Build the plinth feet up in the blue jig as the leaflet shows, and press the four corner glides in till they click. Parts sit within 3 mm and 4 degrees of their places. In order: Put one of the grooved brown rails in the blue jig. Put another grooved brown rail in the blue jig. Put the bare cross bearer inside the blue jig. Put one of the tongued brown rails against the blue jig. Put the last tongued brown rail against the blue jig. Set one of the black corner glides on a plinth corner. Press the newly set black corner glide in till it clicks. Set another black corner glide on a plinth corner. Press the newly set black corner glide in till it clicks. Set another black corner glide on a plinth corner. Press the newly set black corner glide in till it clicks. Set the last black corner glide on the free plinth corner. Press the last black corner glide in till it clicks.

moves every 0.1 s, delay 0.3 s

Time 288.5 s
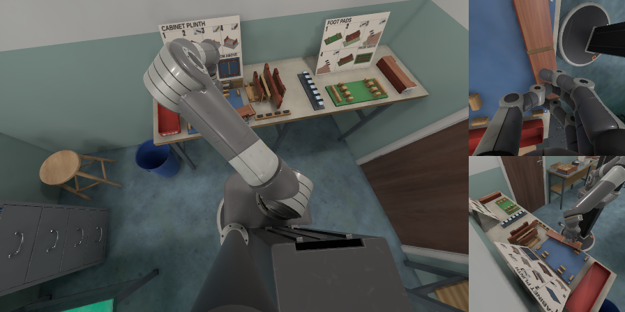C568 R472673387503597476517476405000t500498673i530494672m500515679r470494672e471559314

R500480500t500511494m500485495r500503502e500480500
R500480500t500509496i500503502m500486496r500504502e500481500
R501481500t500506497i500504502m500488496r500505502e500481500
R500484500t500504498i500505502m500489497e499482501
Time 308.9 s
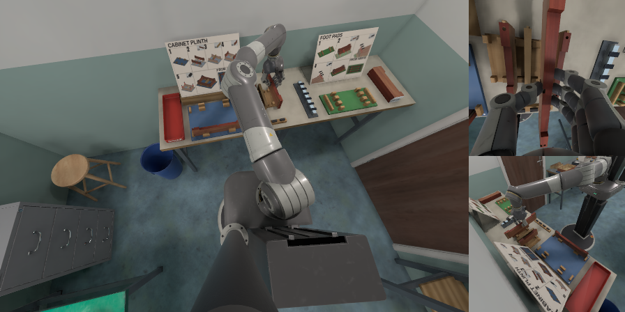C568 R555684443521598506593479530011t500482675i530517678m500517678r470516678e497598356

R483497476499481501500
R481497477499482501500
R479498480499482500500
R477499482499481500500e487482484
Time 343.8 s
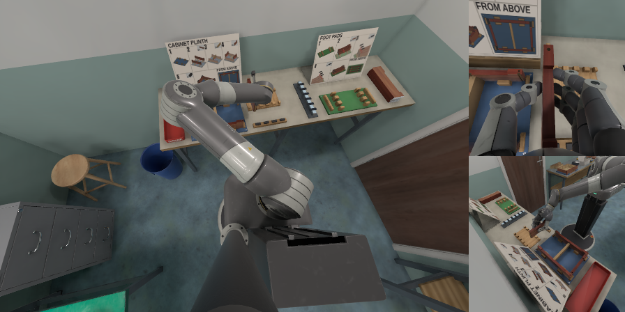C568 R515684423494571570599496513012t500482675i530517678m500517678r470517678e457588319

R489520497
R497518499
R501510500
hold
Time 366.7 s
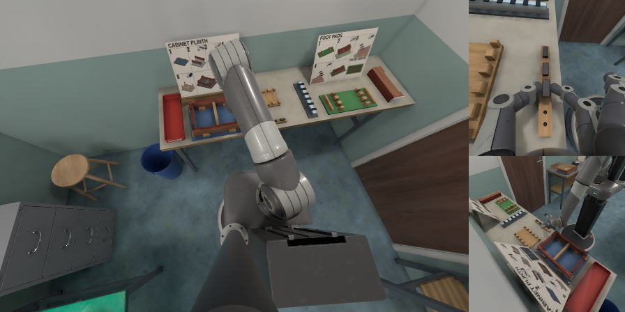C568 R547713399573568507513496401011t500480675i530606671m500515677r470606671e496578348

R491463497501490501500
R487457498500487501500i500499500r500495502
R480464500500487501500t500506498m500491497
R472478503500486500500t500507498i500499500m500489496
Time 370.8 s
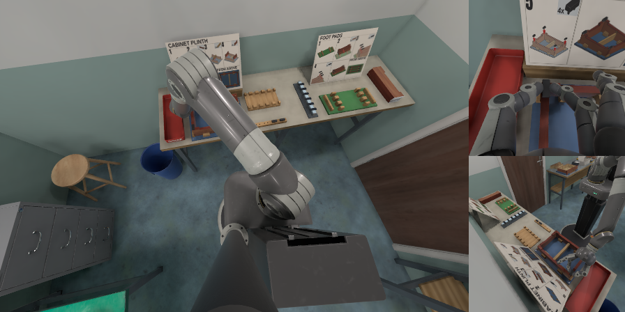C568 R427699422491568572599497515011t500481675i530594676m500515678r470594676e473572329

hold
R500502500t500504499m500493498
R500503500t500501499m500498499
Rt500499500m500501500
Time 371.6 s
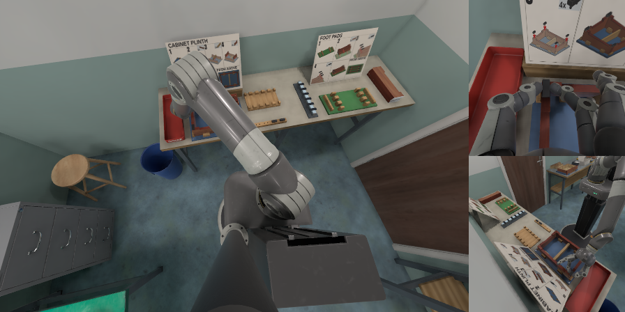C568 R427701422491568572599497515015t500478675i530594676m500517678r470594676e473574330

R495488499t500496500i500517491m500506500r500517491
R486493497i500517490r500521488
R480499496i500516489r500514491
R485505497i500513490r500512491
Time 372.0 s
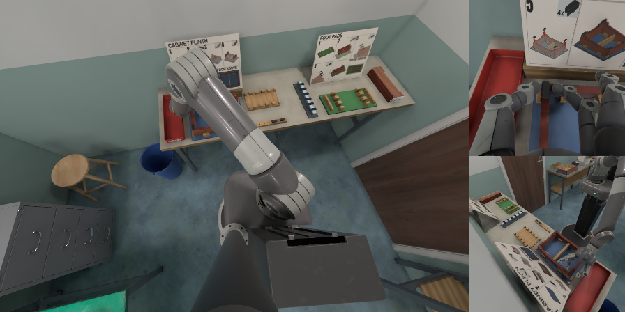C568 R426696422491568572599497515026t500474675i530606671m500523678r470605671e474571328

R495508499i500509493r500508493
R500508501
R501508500i500503497
R500508499
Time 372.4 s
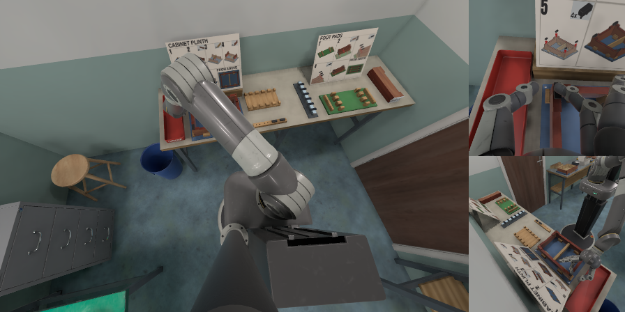C568 R420698421491568572599497515028t500473675i530622660m500525678r470622659e471574327

R500508500
Rm500502502r500501500
hold
R500505499
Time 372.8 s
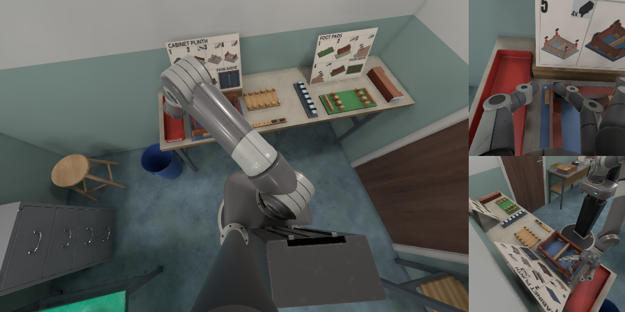C568 R420698421491568573599496515027t500473675i530624657m500524677r470625657e470575328

R500495500m500503503
R502483500499501501500
R513475499500504501500
R526477496500508500500m500499499
R540488494500513500500
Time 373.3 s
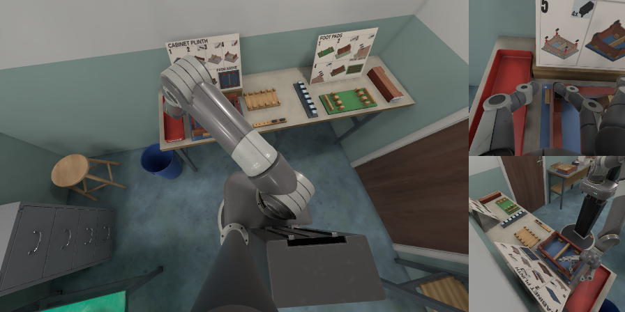C568 R421695420492568573599497514030t500473675i530624657m500526679r470625657e471572326

R548498493500516500500m500499499
R552501492500517499500
R553501492500518499500
R553502492500518499500
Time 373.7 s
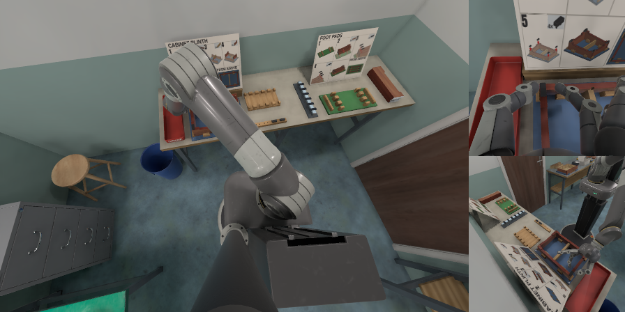C568 R433689419502568573600497500029t500473675i530625657m500525679r470625657e474564323

R553502492500518499500
R554501492500518499500
R553502493501518499500
R553502493501518499500
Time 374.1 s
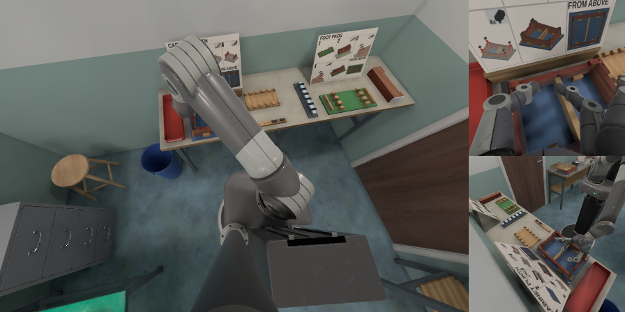C568 R456690415520568570597497475029t500473675i530625657m500525678r470625657e476560322

R553502493500518499500
R554501492500518499500
R554501492500517498500
R553501492500517499500
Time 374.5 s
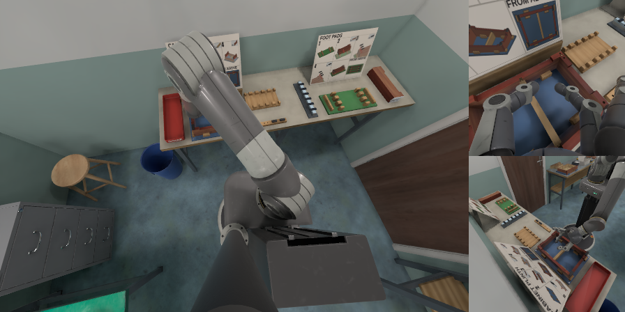C568 R482690412540567562585497448029t500473675i530625657m500525678r470625657e479559323

R552502493500518499500
R554501493500518499500
R553501493500517499500
R552501494500517499500
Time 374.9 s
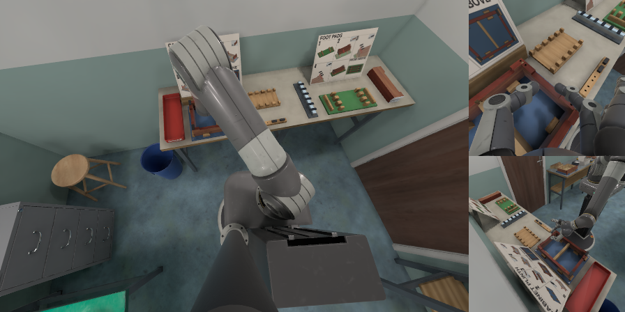C568 R503691409554567551571497430029t500473675i530625657m500525678r470625657e483559327

R551501494500517499500
R551501494500517499500
R552501494500517500500
R553502494500517500500
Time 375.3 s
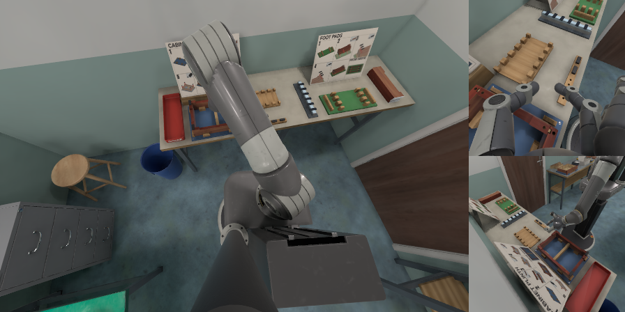C568 R526691406566566536550496414029t500473675i530625657m500525678r470625657e489560333

R550503494500517499500
R540508495500514499500
R529515497500510500500
R517527498500505500500
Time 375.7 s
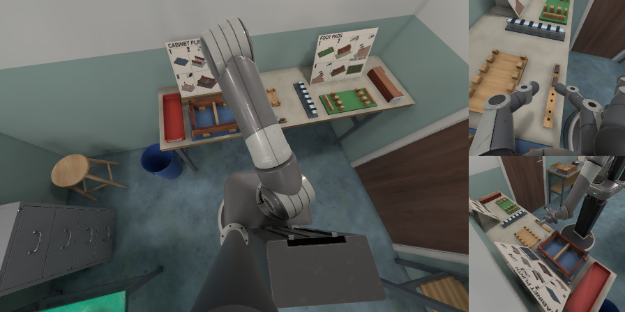C568 R552692403574565515523496403029t500473675i530625657m500525678r470625657e497562340

R508537499
R502534500
R500523500
R500511500
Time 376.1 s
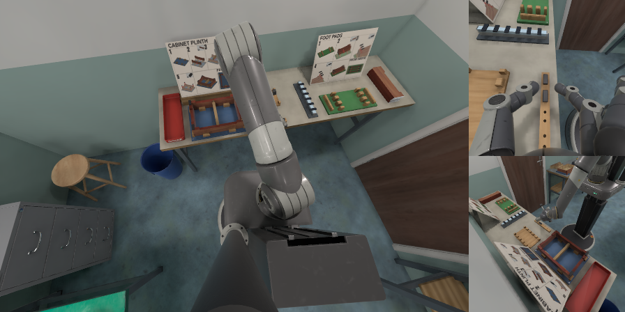C568 R561702402575565508513496401029t500473675i530625657m500525678r470625657e500573347

hold
R499500500
hold
R500502500
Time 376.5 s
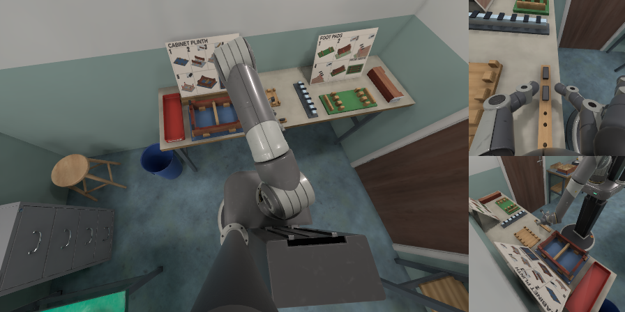C568 R561710402575565508514496401029t500473675i530625657m500525678r470625657e499578350

R501510500500501500500
R500518499
R500519500
R500515500t500503501m500495500
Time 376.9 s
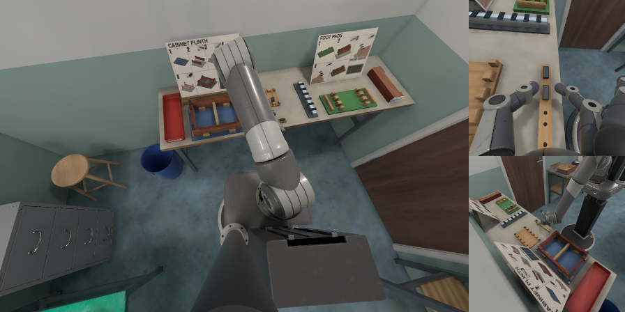C568 R561711402575565508514496401029t500473675i530625657m500525678r470625657e498580350

R500509500t500504501m500494500
R500504500t500504500m500494499
Rt500506500m500494500
Rt500506500m500495500
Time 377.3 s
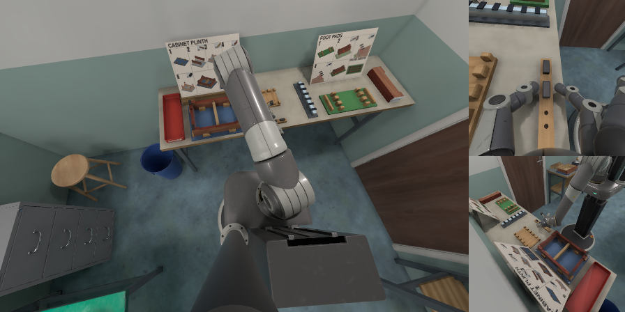C568 R561719402576565507513496401024t500475676i530625657m500522678r470625657e498586352

Rt500505500m500495500
Rt500501500m500499500
R500499500t500505497i500498502m500491496r500498502
R500494500t500511495i500493506m500483492r500494505
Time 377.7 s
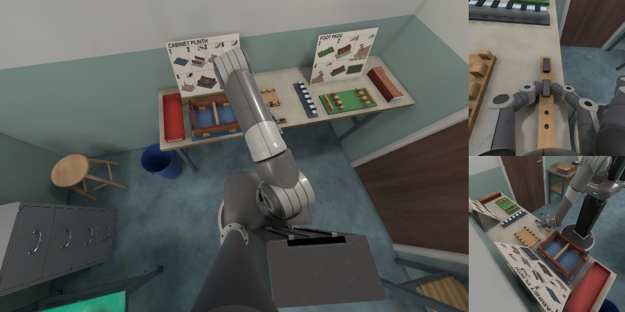C568 R561719402575565507513496401013t500480676i530625657m500517679r470625657e498586352

R501489499t500515494i500493506m500478490r500492506
R501487500t500511496i500492506m500482493r500492506
R500489501t500507498i500492506m500489496r500492506
R500494500t500505498i500492506m500491497r500492505
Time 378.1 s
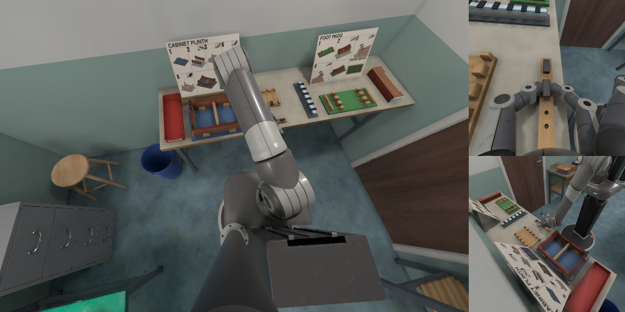C568 R561716402575565507513496401010t500481675i530619662m500515677r470619662e498583352

Ri500492505r500492505
Ri500492505r500492505
Ri500492505r500492505
R500498500i500492505r500492505
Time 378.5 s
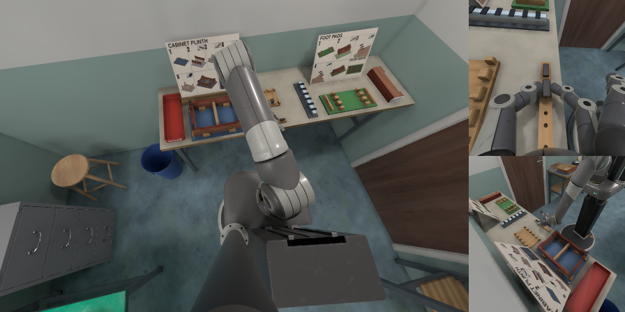C568 R561714402575565507513496401011t500481676i530610669m500515678r470609668e498581351

R498487499500497500500i500493503r500491504
R496475498500494500500
R492462498501491501500i500497501r500495502
R488456500501489501500i500497502
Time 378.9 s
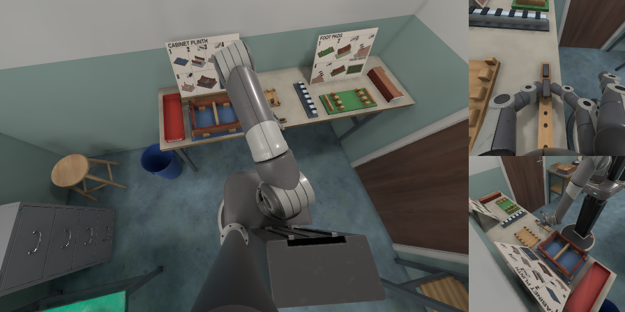C568 R561711402575565509515496401011t500481676i530600674m500515678r470599674e498578349

R484466504500487501500
R482480508499485500500t500507497i500498501m500488495
R480490511500483500500t500506498m500491496
R478495513500482500500i500499500
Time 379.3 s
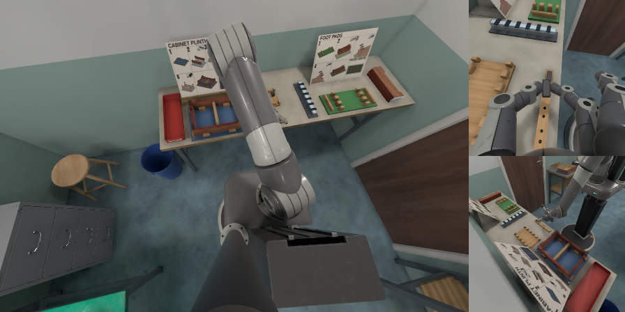C568 R554694403571566524534497406011t500481675i530596676m500515678r470594676e497562340

R476497514500482500500t500507498m500489496
R474498516500482500500t500506498m500490496
R474498516500482500500t500508497m500487495
R474498516501482500500t500509496m500485494
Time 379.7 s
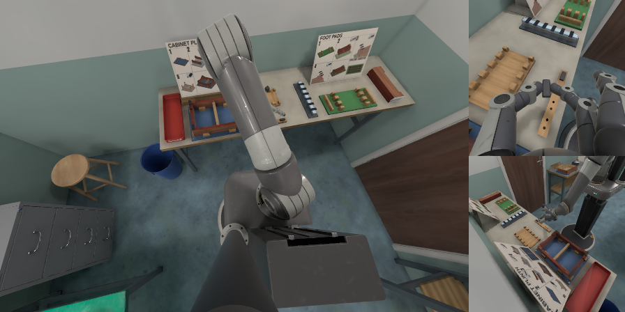C568 R546692408563567540556497417011t500481675i530594677m500515678r470594676e492559334

R474498517501481500500t500511496m500483493
R474498517500481500500t500512495m500481492
R475497517500482501500t500513495m500479491
R475497517500482501500
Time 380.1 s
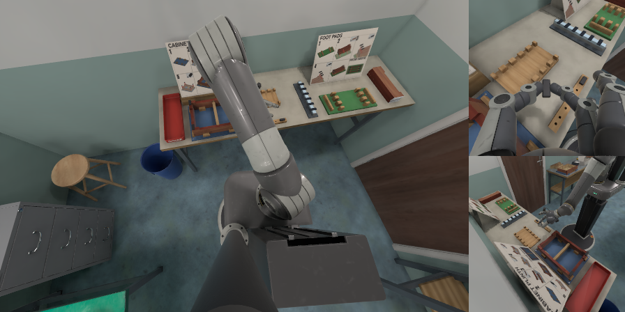C568 R534691415550566556577497436011t500481675i530594676m500515677r470594676e490558332

R475497517500481501500
R474497518501481501500
R475498518501481501500
R475498518500481501500
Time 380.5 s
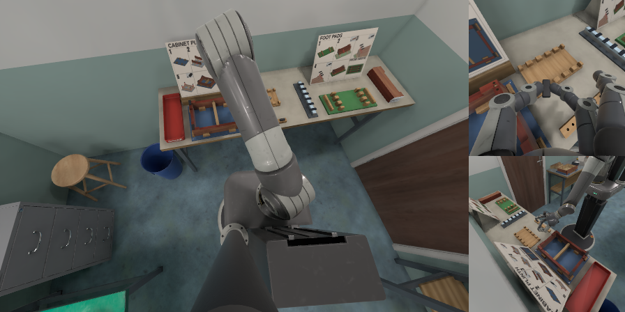C568 R521690423530567568593497463010t500481675i530594676m500515677r470594676e496555333

R474497518500481501500
R475497517501481501500
R478498515500481501500
R482500514500482501500
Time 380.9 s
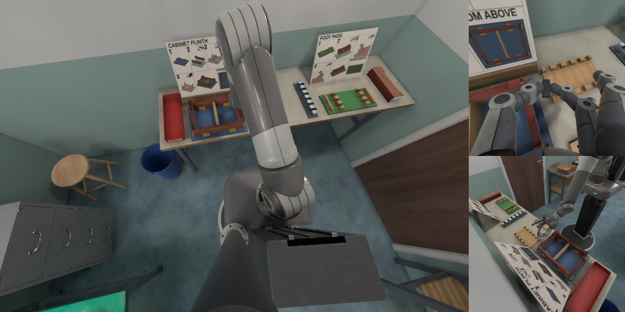C568 R511689429512567574599497486010t500481675i530594676m500515677r470594676e505554337

R486506512500488501500
R489513509500494501500
R493518505t500511496m500483493
R497517502t500510497m500485494
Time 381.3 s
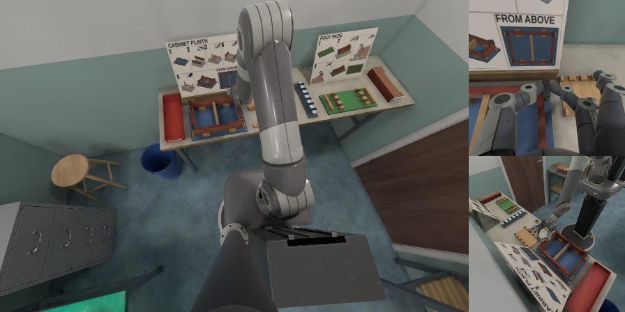C568 R502690435495567574599497510010t500481675i530594676m500515677r470594676e515556342

R501511500t500505498i500499500m500491497r500499501
hold
hold
Ri500501500r500500499
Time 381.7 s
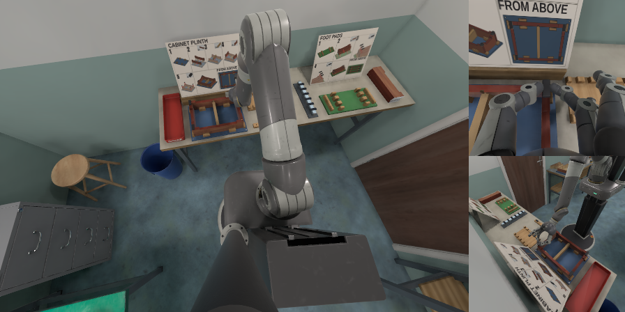C568 R501697436493567574599497512011t500481676i530593677m500515678r470594677e515561346

hold
R500501501
R499502501501501499500
R499503500
R500504500
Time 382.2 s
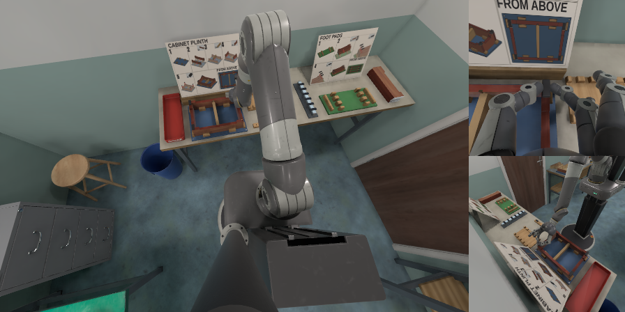C568 R501697436493567574599497512011t500481675i530594676m500515678r470593676e516562346

R501506500
R500507500
hold
R500501499
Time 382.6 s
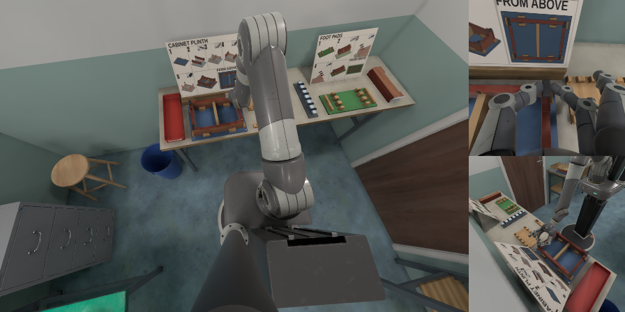C568 R501698437494566575599496511011t500481675i530594677m500515678r470594676e514563347

hold
hold
R500502500t500505499m500493498
R500503500t500502499m500498499
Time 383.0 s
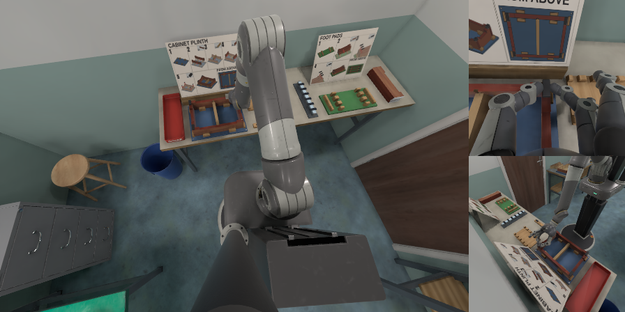C568 R500700436494566575599496511011t500481675i530594677m500515678r470594676e514564347

Rt500499500m500501500
R500501500t500497500m500502500
R500497500t500496500m500502499
R500493500t500495500m500503499
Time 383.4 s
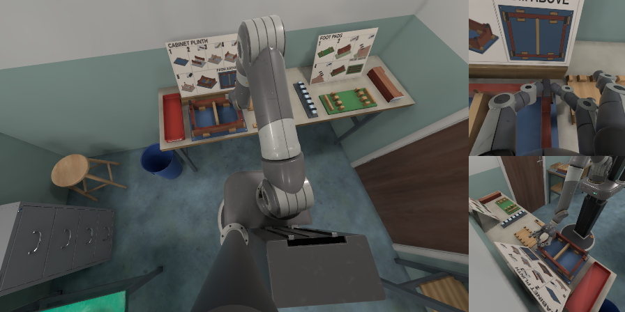C568 R500700437494566575599497511013t500481675i530594677m500517678r470594676e514565348

R499489500t500494500i500515492m500507500r500515493
R496489499i500520489r500519490
R486494498i500523486r500521487
R479499497i500515489r500516489e482500495
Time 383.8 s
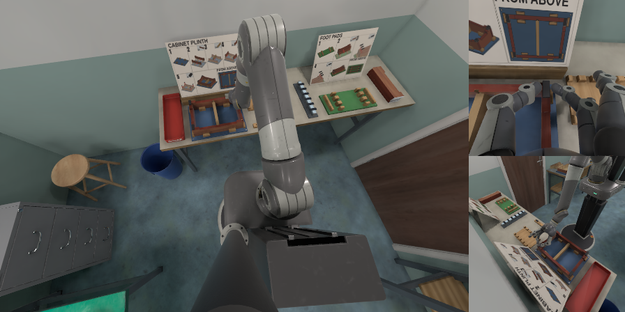C568 R500698436494566575599497511020t500477675i530595676m500519677r470594676e514562346

R485504498i500510492e485504498
R495507499i500506495r500507495e494506502
R501509500e499507504
R501509500i500501499r500502498e499507505
